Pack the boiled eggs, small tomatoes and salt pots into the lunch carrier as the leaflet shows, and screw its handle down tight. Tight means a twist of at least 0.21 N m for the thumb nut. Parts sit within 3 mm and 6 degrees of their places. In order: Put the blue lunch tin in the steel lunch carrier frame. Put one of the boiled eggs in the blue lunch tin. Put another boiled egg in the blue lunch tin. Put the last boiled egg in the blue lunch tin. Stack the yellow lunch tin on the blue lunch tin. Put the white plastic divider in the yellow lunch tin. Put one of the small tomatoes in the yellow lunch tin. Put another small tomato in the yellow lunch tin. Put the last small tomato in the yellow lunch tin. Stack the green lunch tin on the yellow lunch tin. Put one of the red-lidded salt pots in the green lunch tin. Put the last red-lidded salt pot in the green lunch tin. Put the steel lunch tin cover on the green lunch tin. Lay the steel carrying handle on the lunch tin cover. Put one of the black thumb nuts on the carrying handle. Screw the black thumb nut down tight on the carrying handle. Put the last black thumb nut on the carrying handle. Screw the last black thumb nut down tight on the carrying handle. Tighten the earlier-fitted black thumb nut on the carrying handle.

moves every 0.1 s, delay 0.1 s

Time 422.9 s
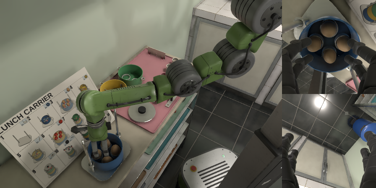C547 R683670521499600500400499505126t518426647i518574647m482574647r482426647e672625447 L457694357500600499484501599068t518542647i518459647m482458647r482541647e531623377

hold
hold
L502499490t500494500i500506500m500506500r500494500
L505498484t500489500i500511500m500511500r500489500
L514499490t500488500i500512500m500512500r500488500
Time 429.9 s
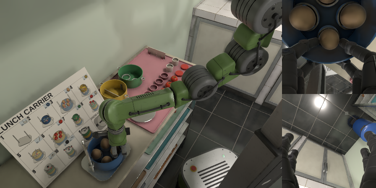C547 R683670521499600500400499505126t518426647i518574647m482574647r482426647e672625447 L474705360501600504486496599034t518525647i518475647m482484644r482517644e546630380

Lr500503500
hold
Lm500499500
L501498499
L501494499
L501489498m500499500r500501501
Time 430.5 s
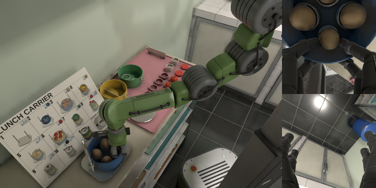C547 R683670521499600500400499505126t518426647i518574647m482574647r482426647e672625447 L474705360501600504486496599034t518525647i518475647m482479645r482521645e546630380

L501485497m500498501r500502501
L500483496m500497501r500503501
L495482493m500497501
L489482491t500502500i500498500m500495501r500504501
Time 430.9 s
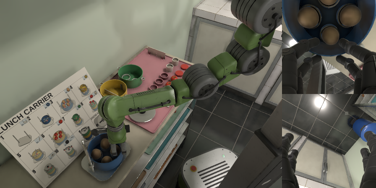C547 R683670521499600500400499505126t518426647i518574647m482574647r482426647e672625447 L473699359501600504486496599034t518525647i518475647m482477646r482523646e546629380

L481487491t500508500i500492500m500491500r500509500
L475494492t500513500i500487500m500486500r500514500
L474498497499500500500t500515500i500484500m500484500r500516500
L476499501497499501500t500511500r500512500
